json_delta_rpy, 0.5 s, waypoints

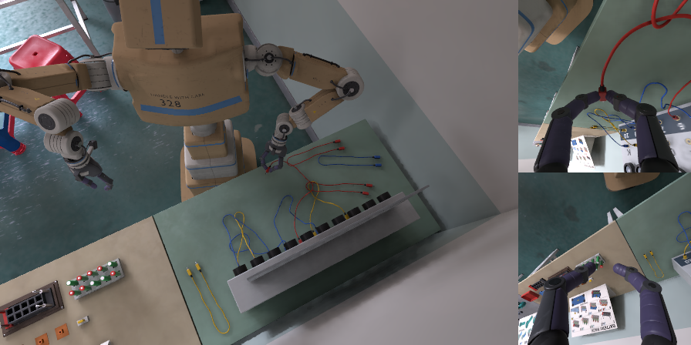R 370 -298 1176, 20 -5 -98, 26 97 0, 25, tips 0 -21 146, 0 21 146. L 253 274 872, 42 -27 -87, 54 84 0, 6, tips 0 9 145, 0 -14 145. Base. Camera 730 169 2144, -34 4 -94, 11 99 1

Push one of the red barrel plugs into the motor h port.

{"right": {"position": {"x": -0.6, "y": 0.6, "z": 0.3}, "rotation": {"roll": 0.1, "pitch": 0.0, "yaw": 0.0}, "thumb": {"thumb_x": 0.0, "thumb_y": -0.5, "thumb_z": -0.1}}, "left": {"position": {"x": -1.9, "y": -2.9, "z": 10.2}, "rotation": {"roll": 2.3, "pitch": 4.5, "yaw": -0.2}, "grip": 0.00, "thumb": {"thumb_x": 0.0, "thumb_y": -15.0, "thumb_z": -8.0}, "index": {"index_x": 0.0, "index_y": 23.6, "index_z": -12.6}}}
